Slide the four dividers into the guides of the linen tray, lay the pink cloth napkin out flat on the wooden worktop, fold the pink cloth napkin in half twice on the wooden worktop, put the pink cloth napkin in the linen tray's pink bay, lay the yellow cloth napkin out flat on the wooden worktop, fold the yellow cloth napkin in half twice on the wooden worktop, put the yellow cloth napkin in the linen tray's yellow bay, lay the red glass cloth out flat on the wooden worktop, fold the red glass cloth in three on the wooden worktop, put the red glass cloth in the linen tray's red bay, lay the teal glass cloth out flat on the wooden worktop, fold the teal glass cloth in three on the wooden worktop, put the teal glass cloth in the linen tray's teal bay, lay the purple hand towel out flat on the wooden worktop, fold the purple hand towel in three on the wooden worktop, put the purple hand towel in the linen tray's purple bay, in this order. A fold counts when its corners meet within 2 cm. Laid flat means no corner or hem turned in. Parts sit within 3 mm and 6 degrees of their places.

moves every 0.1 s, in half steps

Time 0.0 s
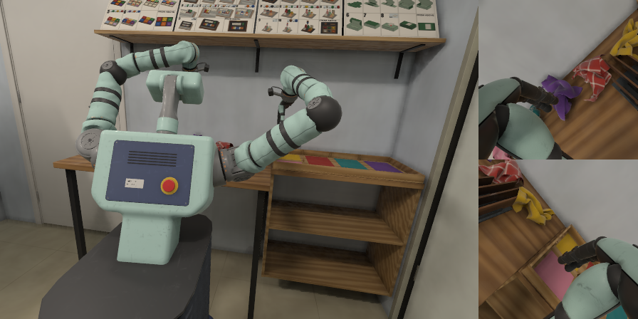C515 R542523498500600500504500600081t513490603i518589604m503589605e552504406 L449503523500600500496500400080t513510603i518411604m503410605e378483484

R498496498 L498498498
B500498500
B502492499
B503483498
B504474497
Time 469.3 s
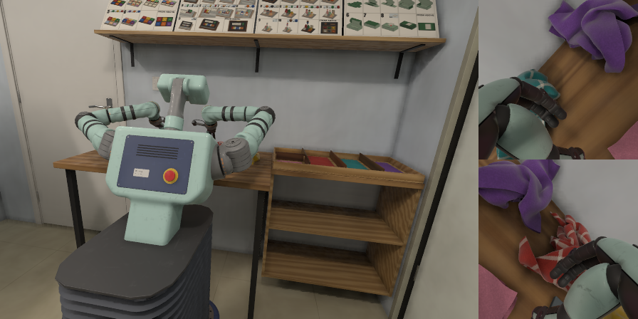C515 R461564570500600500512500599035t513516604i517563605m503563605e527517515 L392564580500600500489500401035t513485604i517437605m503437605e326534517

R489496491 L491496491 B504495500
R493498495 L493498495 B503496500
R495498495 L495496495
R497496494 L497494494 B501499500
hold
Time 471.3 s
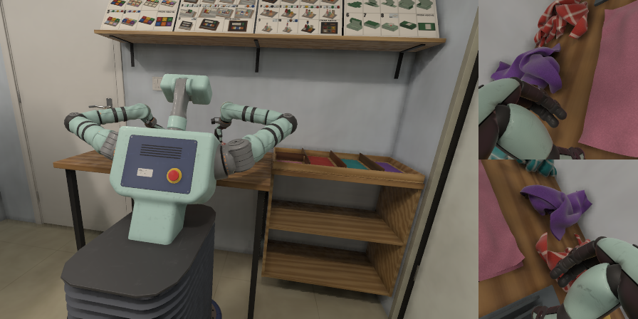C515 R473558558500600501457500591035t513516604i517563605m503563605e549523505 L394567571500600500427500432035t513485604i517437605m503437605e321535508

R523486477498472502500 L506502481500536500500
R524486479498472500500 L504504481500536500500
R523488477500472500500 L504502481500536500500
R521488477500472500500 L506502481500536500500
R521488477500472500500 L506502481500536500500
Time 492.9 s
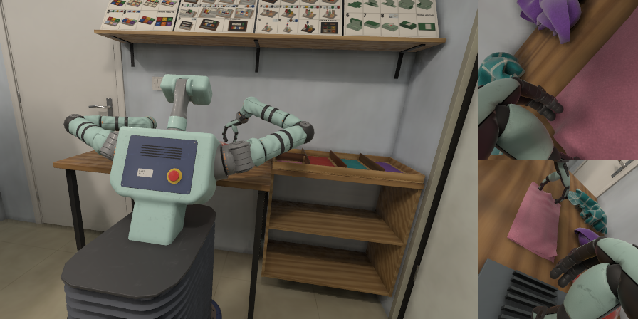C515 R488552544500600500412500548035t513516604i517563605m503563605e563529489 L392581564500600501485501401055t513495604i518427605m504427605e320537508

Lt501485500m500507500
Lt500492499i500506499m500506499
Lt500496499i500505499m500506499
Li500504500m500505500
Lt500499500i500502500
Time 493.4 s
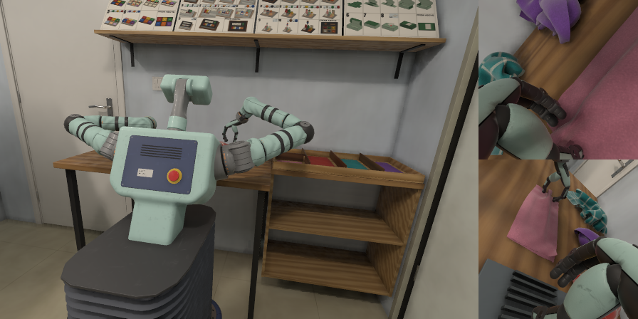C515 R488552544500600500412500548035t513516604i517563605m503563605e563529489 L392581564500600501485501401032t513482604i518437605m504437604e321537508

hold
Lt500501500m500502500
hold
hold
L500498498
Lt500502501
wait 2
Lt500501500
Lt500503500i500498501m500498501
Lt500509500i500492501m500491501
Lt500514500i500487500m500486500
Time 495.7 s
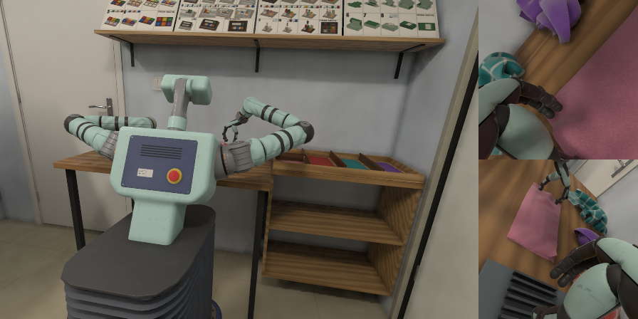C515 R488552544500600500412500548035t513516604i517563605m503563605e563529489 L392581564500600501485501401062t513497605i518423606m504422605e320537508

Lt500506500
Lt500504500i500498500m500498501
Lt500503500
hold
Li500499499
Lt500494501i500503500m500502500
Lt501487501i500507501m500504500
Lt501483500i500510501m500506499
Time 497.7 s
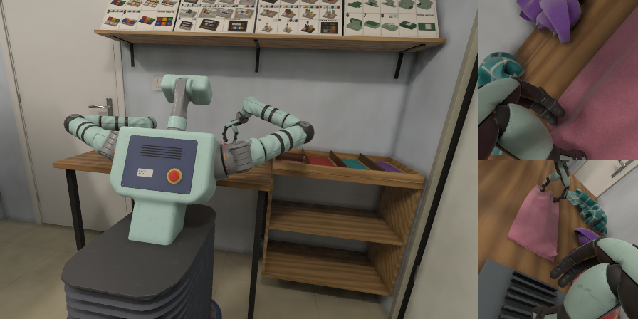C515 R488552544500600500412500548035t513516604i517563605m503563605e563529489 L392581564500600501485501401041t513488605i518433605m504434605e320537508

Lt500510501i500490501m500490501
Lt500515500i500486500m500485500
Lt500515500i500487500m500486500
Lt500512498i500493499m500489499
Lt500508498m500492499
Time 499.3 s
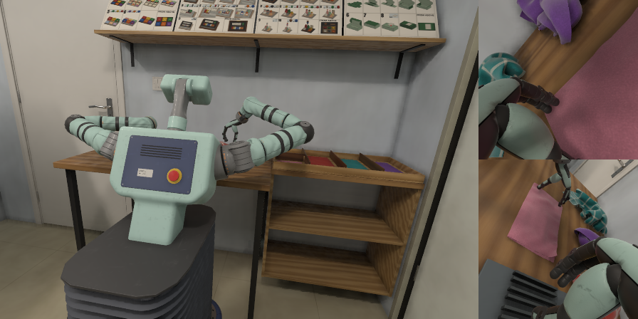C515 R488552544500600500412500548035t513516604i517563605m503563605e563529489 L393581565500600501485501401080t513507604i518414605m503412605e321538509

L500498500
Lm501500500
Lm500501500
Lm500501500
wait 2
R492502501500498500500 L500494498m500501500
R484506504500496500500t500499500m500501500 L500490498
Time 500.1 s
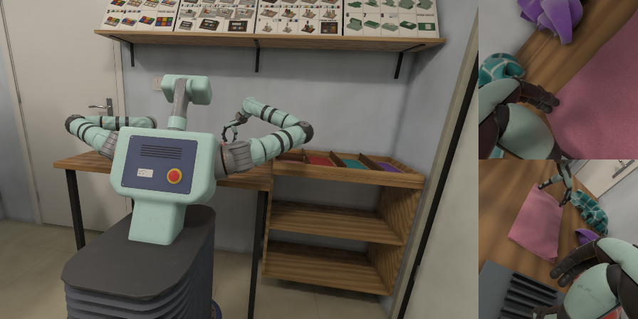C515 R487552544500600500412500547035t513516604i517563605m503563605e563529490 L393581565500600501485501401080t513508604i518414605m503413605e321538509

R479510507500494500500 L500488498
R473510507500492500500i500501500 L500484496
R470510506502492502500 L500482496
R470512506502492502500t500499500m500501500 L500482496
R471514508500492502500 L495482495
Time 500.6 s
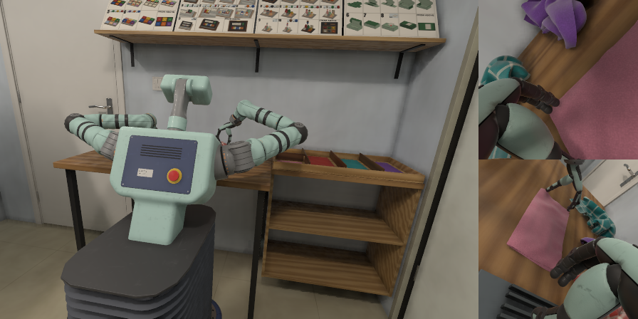C515 R480556546499600500409499541037t513515604i517564605m503564605e559531497 L392578565500600501485501401080t513507604i518414605m503414605e321536508

R471514510500492502500t500499500i500501500 L489478491t500498500i500502500m500503500
R469514508500492502500 L478472483498504500500t500495501i500505501m500502500
R468514506502492502500t500499500m500501500 L467466474498508500500t500497500i500503500m500502500
R470514506502492502500 L456462469500510500500t500498500i500502500m500501500
R471514508500490502500t500499500i500501500 L448460466500512500500t500493501i500505501m500503500
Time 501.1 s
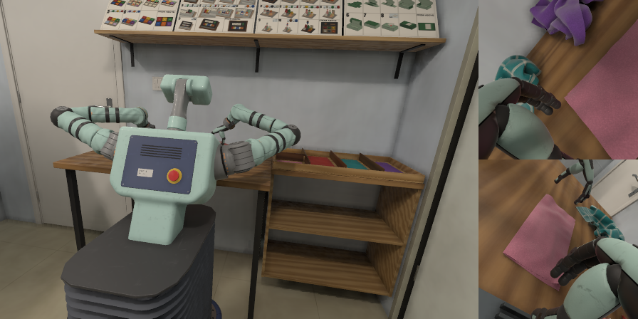C515 R470561549498600500405498532039t513514604i517565605m503566605e554535504 L383569559500600500479500402073t513503605i518419605m503416605e317528496

R469514508500490502500 L443458463500514500500t500496500i500503500m500505500
R469516508502492500500t500499500i500501500m500501500 L443458461500514500500t500497500i500505500m500505500
R469516508502492500500 L443462459500514500500t500499499m500505500
R467516508502492502500t500498500i500501500 L442468455500514500500t500498499i500504499m500505500e506482413
R465518508502490502500t500499500 L442478453498514500500t500497500i500504500m500505500e504498419
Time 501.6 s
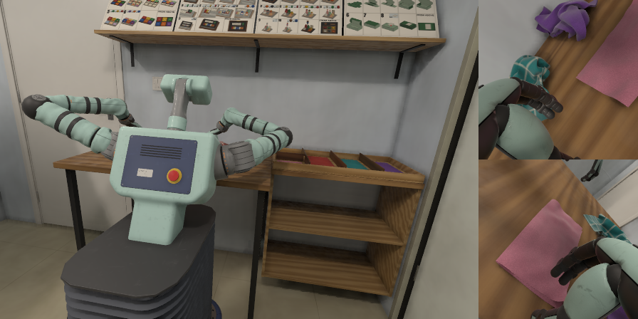C515 R461566552497600501403497524041t512512604i518566605m503566605e548539511 L368560548500600501466501406060t513498604i518426605m504424605e317517467

R465516508500490502500t500499500i500501500m500501500 L443486448498514500500t500495500i500505500m500505500e505506425
R465516508500490502500i500501500 L445492446498516500500t500494500i500504500m500505500e506514431
R467514508502490502500t500499500i500501500 L449496446498516500500i500505500m500505500e503528439
R472514505502492502500 L456498453498512500500t500495500i500503500m500505500e497540458
R478510505500494502500 L466498466498510502500i500503500m500501500e491546477
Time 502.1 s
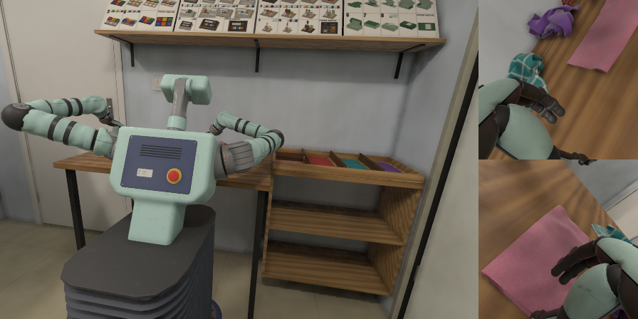C515 R452571555496600501401496515043t512512604i518567605m503567605e540543517 L354559535501600502454502411046t513491604i518432605m504431605e318523446

R488504501 L481498480t500491500i500506500m500503500e492530497
R496500498 Lt500498500i500501500m500501500
R502496498 Lt500501500i500498500
Li500497500
hold
hold
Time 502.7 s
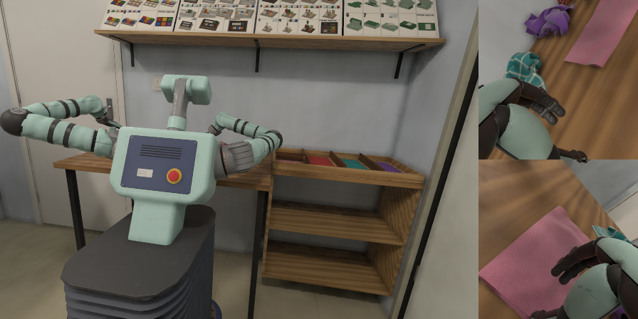C515 R451571555495600501401495515043t512511604i518567605m503567605e538544518 L352559533500600501453501412043t513489604i518433605m504433605e317527444

R500506498
R500516500502500502500t500501500
R500522500502500504500t501505500i500497500m500498500
R500524496t500502500i500498500
R502522496500500502500t500506500i500496500m500498500
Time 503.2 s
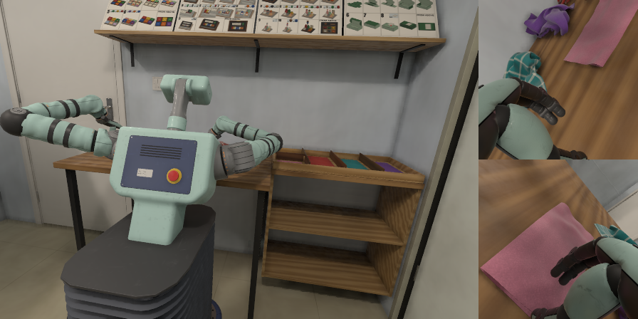C515 R450577555494600502401494514039t513514604i518565605m503566605e539547518 L352559533500600501453500412044t513489604i518433605m504433605e317527445

R500518498t500499500i501500500
R500514498i500501500
R502510498
R502508498m500501500
R502506496
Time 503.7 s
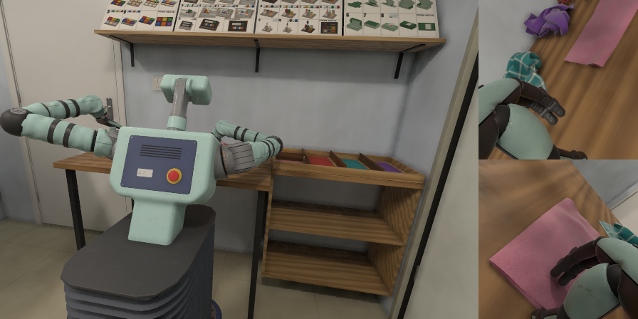C515 R450581555493600501401493514039t513513604i518566605m503565605e539550518 L352559533500600501453500412044t513489604i518433605m504433605e317527445

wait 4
R502500498
Rt502499501
R502498498
hold
hold
Rt502498500
hold
hold
hold
R502500498500500498500
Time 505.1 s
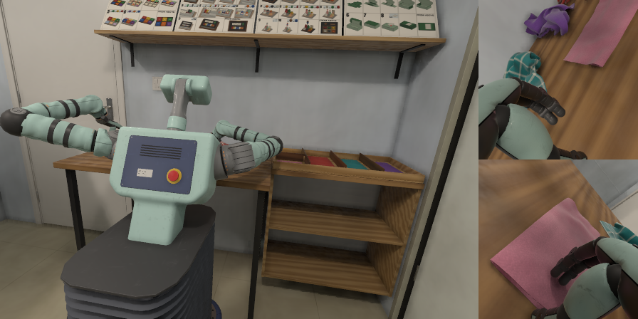C515 R450581555494600501401493514040t513513604i518566605m503566605e539550518 L352559533500600501453500412044t513489604i518433605m504433605e317527445

R500500498499500494500
R500500498499500494500
R502500498t502498500
R502500498
R502500498500500500500
hold
R502502498
Rt501498501
hold
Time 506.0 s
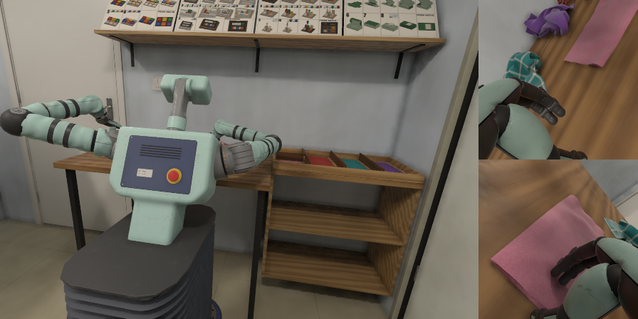C515 R450581555497600501401497514040t513513605i518566605m503566605e538549519 L352559533500600501453500412044t513489604i518433605m504433605e317527445

R502500498
hold
hold
R502502498500500500500
R502502498500500496500t500498500
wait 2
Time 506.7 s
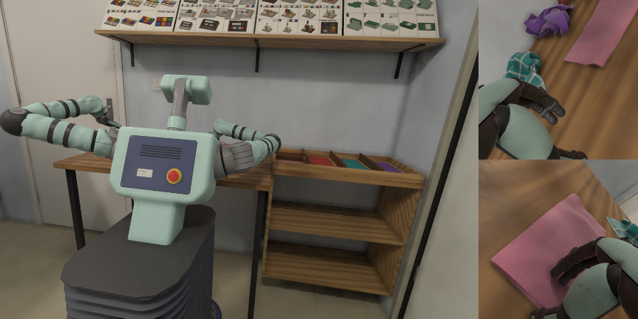C515 R450581555500600501401499514040t513513605i518566605m503566605e537548519 L352559533500600501453500412044t513489604i518433605m504433605e317527445

hold
Rt500498499
Rm500499500
hold
R502502498t500501500
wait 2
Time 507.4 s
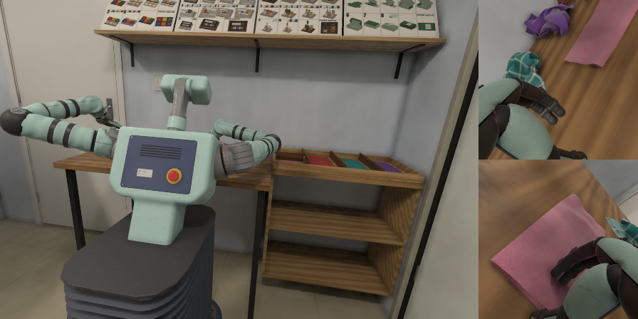C515 R450581555499600501401499514041t513512604i517565605m503566605e537548519 L352559533500600501453500412044t513489604i518433605m504433605e317527445

hold
Rt500508500i500495500m500498500
Rt501517497i500489498m500495499
R504500498t502526493i500483496m500491498
Rt500497501i500501501m500500501
R502498500i500508502
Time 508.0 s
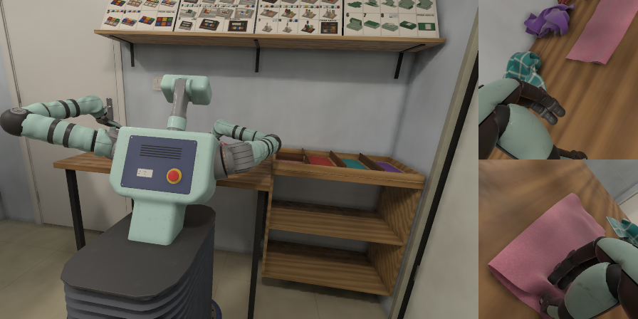C515 R450582555499600501401499514014t514530601i517554603m503559604e537548519 L352559533500600501453500412044t513489604i518433605m504433605e317527445

Rm500505502
R502502498t499492501i500507501
R502502498t499493500i501505500
Rt499492500m501502500
Rt499492500
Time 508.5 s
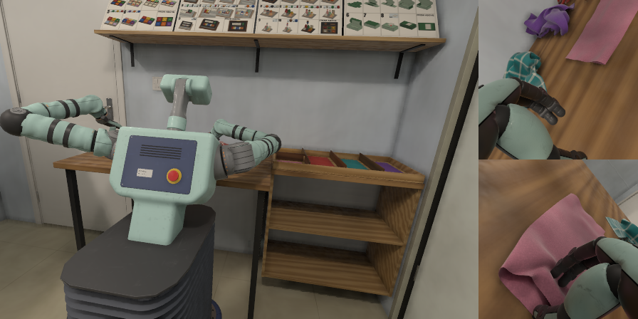C515 R450581555499600501401499514034t513517604i518564605m504563605e537548519 L352559533500600501453500412044t513489604i518433605m504433605e317527445

R502500498m500502501
Rt500494501m500502501
R500500500t500499501
R498500500i500501500m500501500
Rt501509499i499496500m500498500
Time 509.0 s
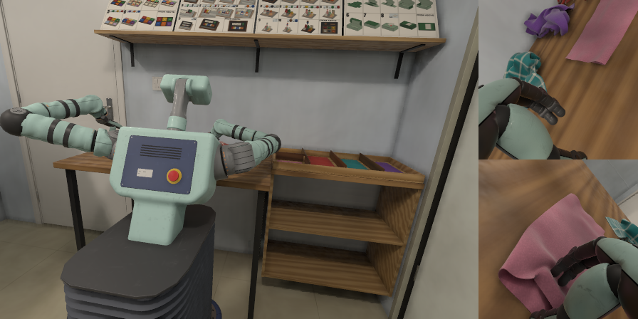C515 R450581555499600501401499514041t512511605i518565605m504564605e537548519 L352559533500600501453500412044t513489604i518433605m504433605e317527445

Rt501519497i499489499m500495499
Rt502528493i499484497m500492498
R502500498t502525492i500483496m500490498
Rt501512496i500490497
R502498498t500499501i500498500m500496500
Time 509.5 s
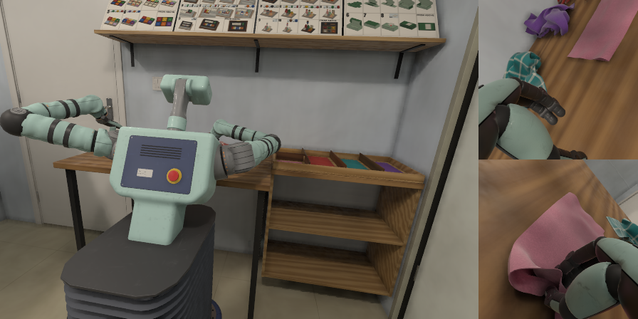C515 R450582555499600501401499514001t514538599i518550603m504553603e537548519 L352559533500600501453500412044t513489604i518433605m504433605e317527445

Rt499495503i500500501m500499501
R502500498t499493503i500501501
R502502498i500502501m500499501
Rt499495502
Ri500503501m500500501
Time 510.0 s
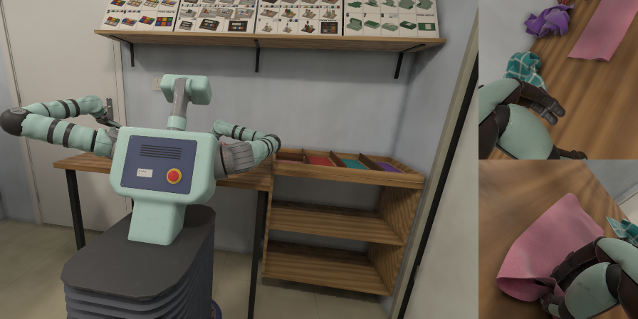C515 R450582555499600501401499514008t513530603i517550603m504551604e537549519 L352559533500600501453500412044t513489604i518433605m504433605e317527445

R500502498t500497501
R500502498500500502500t500496501i500503501
R500502498i500503501m500502501
R500502498t500494501i500505501m500504501
Rt500492501i500507501m500507501
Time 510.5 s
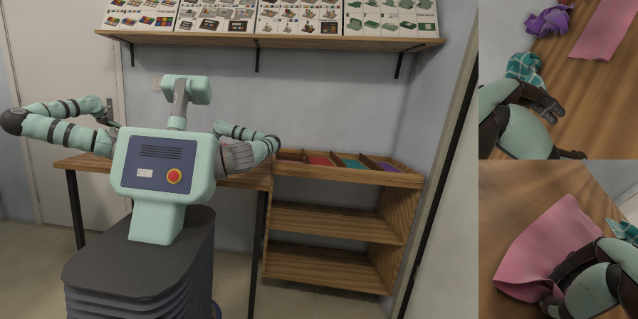C515 R449582555498600501401498514012t513528603i517552604m504553604e537549519 L352559533500600501453500412044t513489604i518433605m504433605e317527445

Rt500492501i500507501m500507501
R502500498t500492501i500506501m499506501
Rt500492501i501505501m499505501
R500502500t500493501i501505501
Rm500503501
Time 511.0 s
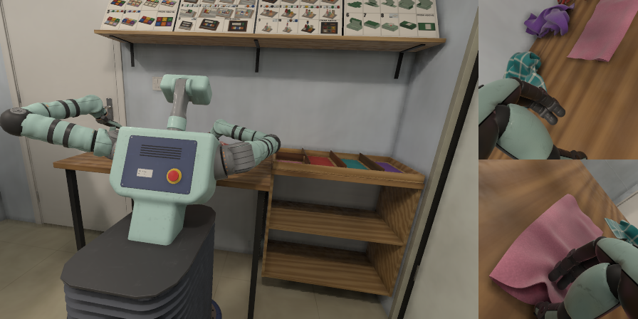C515 R449581555498600501401498514027t513520604i518559605m503560605e537549519 L352559533500600501453500412044t513489604i518433605m504433605e317527445

R500502498t500501500i500501500m501500500
R500502498t500511498i499494499m500496499
Rt501520495i499487497m500493498
R500500498t502526491i499484495m500492497
Rt502518493i500488496m500493498
R502498498t500505498i500496499m500497500
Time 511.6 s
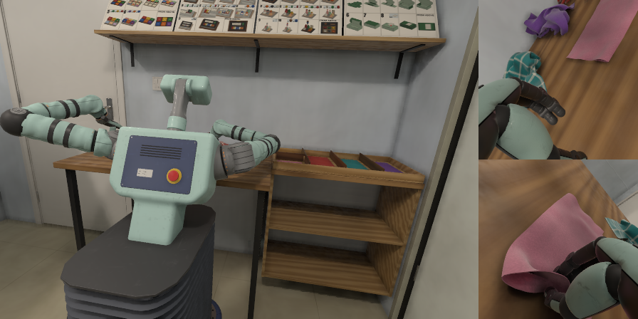C515 R449582556498600501401498514000t514537600i517549603m503551602e536549520 L352559534500600501453500412044t513489604i518433605m504433605e317527445

R502500498t500500501i500498500m500500501
Rt500497502i500500501
R502502498t499496502m500501501
Rt499496502i500501501
Rt499496501i500502501m500501501
Rt500496501i500503501
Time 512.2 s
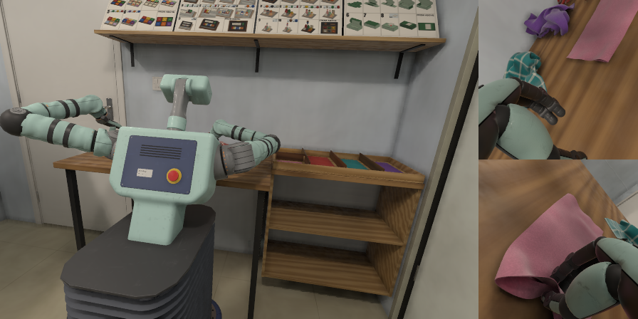C515 R449582556498600501401498514005t513532602i517548603m503551604e536549520 L352559533500600501453500412044t513489604i518433605m504433605e317527445

R500502498t500496501m500501501
R498502498500500502500
Rt500497501i501503501
Rt500497501
Ri500502501m500501501
Ri500502501
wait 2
Rm500502501
R500502498t500502500i500499500m500501500
Rt501507498i500496499m500498499
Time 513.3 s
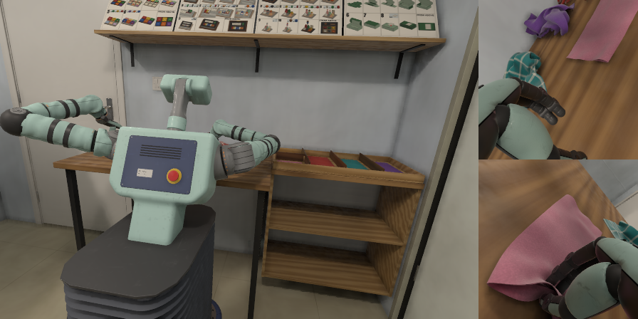C515 R448582556497600501401497514008t513530603i518550604m503551604e536549520 L352559533500600501453500412044t513489604i518433605m504433605e317527445

R502500498t501513496i500493498m500496499
hold
Ri499495498
Rt501508497i499494498m500498499
Rm500498499
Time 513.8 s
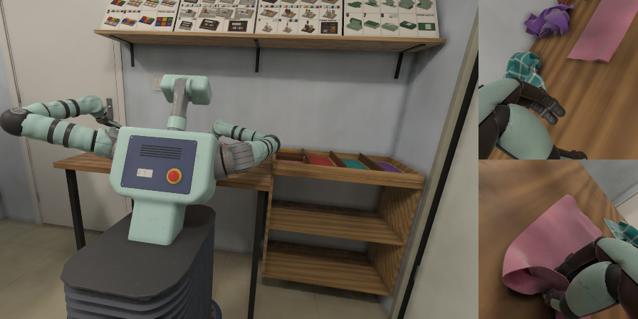C515 R448582556497600501401497514000t513536602i517547604m503548603e536549520 L352559533500600501453500412044t513489604i518433605m504433605e317527445

hold
R500500498t501509497i500493498m500498500
hold
hold
Rt501510496i500492497m500497499
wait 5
